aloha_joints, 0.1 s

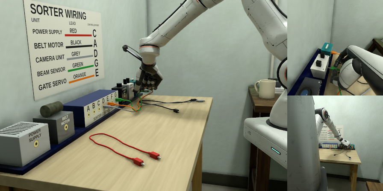R joints 37 27 100 -71 48 123, 537 -508 42, 36 -22 -91, -53 -85 -1, 0, tips 24 51 155, 27 79 157, 10 64 88, -14 61 80, -32 59 72. Torso joints 382. Base. Camera 642 814 303, -10 -97 -20, -99 10 -3
[0.644, 0.475, 1.745, -1.242, 0.843, 2.146, 0.00, 0.024, 0.051, 0.155, 0.027, 0.079, 0.157, 0.010, 0.064, 0.088, -0.014, 0.061, 0.080, -0.032, 0.059, 0.072, 0.382, 0.000, 0.000, 0.000]

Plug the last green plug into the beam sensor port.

[0.642, 0.486, 1.728, -1.238, 0.847, 2.138, 0.00, 0.026, 0.067, 0.147, 0.029, 0.063, 0.148, 0.010, 0.064, 0.088, -0.015, 0.061, 0.079, -0.031, 0.060, 0.072, 0.382, 0.000, 0.000, 0.000]
